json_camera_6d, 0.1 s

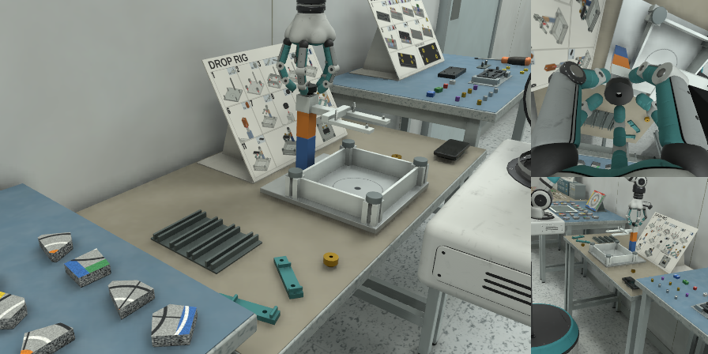R 92 -200 1015, 0 91 42, 28 40 -87, 49, tips 0 -32 147, 31 -10 146, 19 26 146, -19 26 147, -31 -10 146. Base. Camera 471, 0 -91 -42
{"arm": {"position": [0.092, -0.200, 1.015], "rotation": [0.960, -0.120, 0.252, 0.279, 0.402, -0.872], "gripper": 0.049, "thumb": [0.000, -0.032, 0.147], "index": [0.031, -0.010, 0.146], "middle": [0.019, 0.026, 0.146], "ring": [-0.019, 0.026, 0.147], "little": [-0.031, -0.010, 0.146]}, "base": [0.000, 0.000, 0.000]}

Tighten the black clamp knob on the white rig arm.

{"arm": {"position": [0.092, -0.200, 1.015], "rotation": [0.961, -0.118, 0.249, 0.276, 0.403, -0.873], "gripper": 0.042, "thumb": [0.000, -0.028, 0.147], "index": [0.028, -0.009, 0.146], "middle": [0.017, 0.023, 0.146], "ring": [-0.016, 0.023, 0.147], "little": [-0.027, -0.009, 0.147]}, "base": [0.000, 0.000, 0.000]}
